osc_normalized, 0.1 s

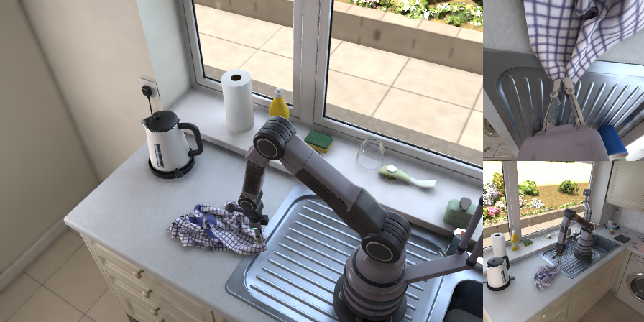R 264 259 62, -2 -9 -100, 92 -39 1, 2. Camera -561 414 1272, 69 -10 -71, -22 -97 -7

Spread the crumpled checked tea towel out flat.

[-0.002, -0.017, 0.143, 0.006, -0.011, -0.023, 0.89]
